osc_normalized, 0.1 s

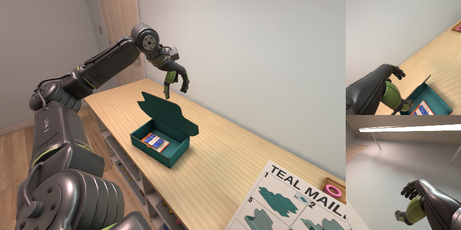R 397 -338 1238, 69 58 -43, 33 27 90, 44, tips 14 17 124, 21 77 125, 4 77 125, -12 77 122, -27 80 109. L 433 453 1187, 0 0 -100, -100 1 0, 66, tips 15 -6 125, 23 -88 126, 7 -87 126, -10 -40 66, -21 -39 59. Base. Head 49 36. Camera 79 66 1455, 54 61 -58, 75 -66 0

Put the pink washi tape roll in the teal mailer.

[0.000, 0.000, 0.000, 0.000, 0.000, 0.000, 0.07, 0.000, 0.000, 0.000, 0.000, 0.000, 0.000, 0.000, 0.000, 0.000, 0.000, 0.000, 0.000, 0.000, 0.000, 0.000, 0.000, 0.000, 0.000, 0.000, 0.000, 0.000, -0.38, 0.000, 0.000, 0.000, 0.000, 0.000, 0.000, 0.000, 0.000, 0.000, 0.000, 0.000, 0.000, 0.000, 0.000, 0.000, -0.003, 0.000, -0.088, 0.000, 0.000]
